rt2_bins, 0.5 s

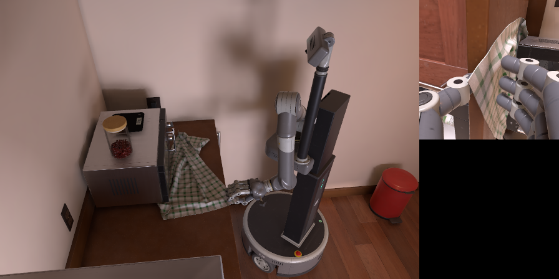R 113 517 928, 66 66 -35, 24 25 94, 27, tips 0 -26 176, 30 24 178, 0 24 178, -30 23 178. Camera -479 1373 2166, 50 -58 -64, -77 -64 -1

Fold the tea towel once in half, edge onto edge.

0 127 127 129 128 128 128 239 128 132 128 128 123 128 128 124 128 128 123 128
